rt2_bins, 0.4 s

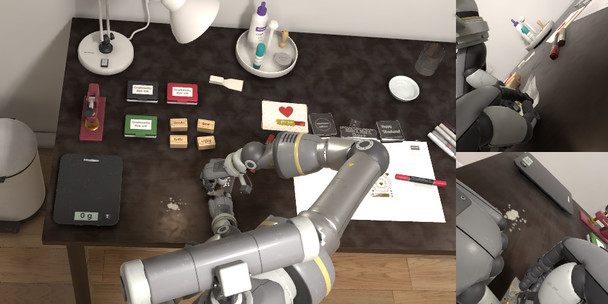R 525 -378 774, -1 -4 -100, 82 57 -3, 1, tips 12 30 105, 18 43 104, 3 45 104, -11 41 103, -23 42 92. L 464 -352 751, 30 -19 -93, -65 67 -35, 0, tips 27 -65 80, 24 -92 102, 5 -33 54, -8 -32 50, -18 -32 46. Camera -20 426 2360, 31 -48 -82, -72 -68 12

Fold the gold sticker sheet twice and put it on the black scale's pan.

0 125 126 129 124 140 132 230 127 118 131 128 136 130 128 133 129 128 137 128 127 136 128 128 128 128 128 128 128 255 128 128 128 128 128 128 128 128 128 128 128 128 128 128 128
